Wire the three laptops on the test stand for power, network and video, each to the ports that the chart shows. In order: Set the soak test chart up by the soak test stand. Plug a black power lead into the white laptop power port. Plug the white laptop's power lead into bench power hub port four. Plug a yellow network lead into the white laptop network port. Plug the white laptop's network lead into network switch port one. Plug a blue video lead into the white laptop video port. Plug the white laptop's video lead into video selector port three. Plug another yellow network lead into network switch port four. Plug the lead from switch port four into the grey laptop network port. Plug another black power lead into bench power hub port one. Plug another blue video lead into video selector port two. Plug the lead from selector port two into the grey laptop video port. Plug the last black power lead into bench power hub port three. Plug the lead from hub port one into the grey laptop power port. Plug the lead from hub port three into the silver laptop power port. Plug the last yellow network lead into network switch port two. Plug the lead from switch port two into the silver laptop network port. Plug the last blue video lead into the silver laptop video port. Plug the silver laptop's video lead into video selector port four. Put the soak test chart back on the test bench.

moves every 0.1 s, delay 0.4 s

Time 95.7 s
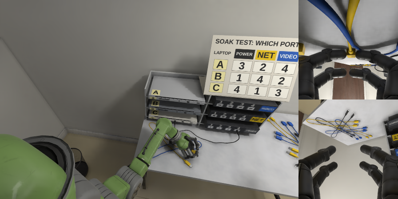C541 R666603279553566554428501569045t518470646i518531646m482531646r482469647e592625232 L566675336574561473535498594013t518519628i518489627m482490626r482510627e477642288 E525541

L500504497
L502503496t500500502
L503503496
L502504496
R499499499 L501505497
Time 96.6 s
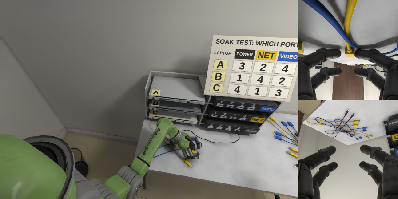C541 R666603279553566554428501569045t518470646i518531646m482531646r482469647e592625232 L567675336574562474535498594021t519518630i518480631m482481630r482519630e478642288 E525541

Lt500497501i500505500m500505500r500495500
hold
Lt500502501i500505500m500505500r500495500
Li500505500m500505500r500495500
Li500505500m500505500r500495500
Li500505500m500505500r500495500
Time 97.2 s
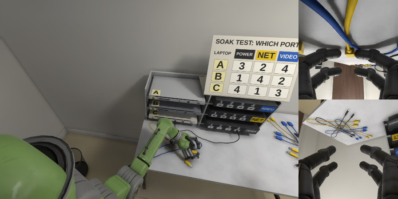C541 R666603279553566554428501569045t518470646i518531646m482531646r482469647e592625232 L567675336574562474535498594021t519518630i518480631m482481630r482519630e478642288 E525541

Li500505500m500505500r500495500
Li500500499m500505500r500495500
Li500499499m500505500r500495500
Lm500505500r500495500
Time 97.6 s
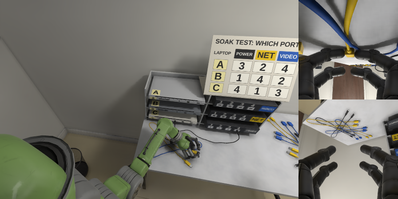C541 R666603279553566554428501569045t518470646i518531646m482531646r482469647e592625232 L567675336574562473535498594014t518518628i518487631m482488630r482512630e478642288 E525541

Lm500506500r500494500
Lm500506499r500494499
Lt500494500i500509496m500510493r500490493
Lt500489497i500516491m500517487r500483487
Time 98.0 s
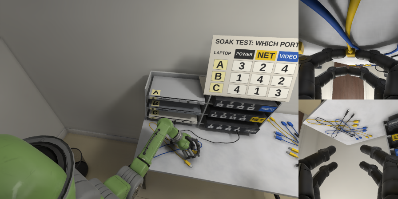C541 R666603279553566554428501569045t518470646i518531646m482531646r482469647e592625232 L567675336574562473535499594013t518518628i518488631m482493631r482507631e478642288 E525541

Lt500485494i500520487m500522482r500478482
hold
hold
Li500520487r500479484
